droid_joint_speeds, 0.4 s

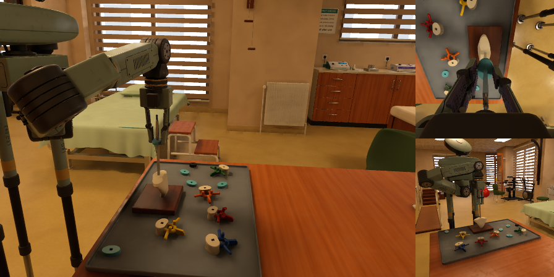R joints 49 107 -61 132 -57 99 -12, 499 117 226, 0 0 -100, -98 -21 0, 27. Torso joints 619. Base. Camera 874 -642 501, -26 91 -32, 96 28 2

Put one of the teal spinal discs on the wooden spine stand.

[0.00, -0.03, -0.06, 0.04, -0.05, -0.04, 0.01, 0.79, 0.000, 0.000, 0.000, 0.000]
